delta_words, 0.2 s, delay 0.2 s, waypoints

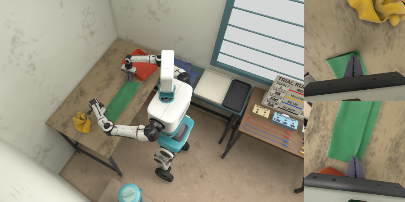R -292 1758 1306, -10 98 -16, -94 -4 33, 3. L -493 1760 951, 8 98 17, -79 -4 61, 3. Base. Camera 2596, -4 85 52, 100 4 0

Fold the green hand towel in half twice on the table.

R left 5 down 9 away 2 tipleft 1 open 2 L left 8 down 8 away 3 tipaway 1 tipleft 1 open 2
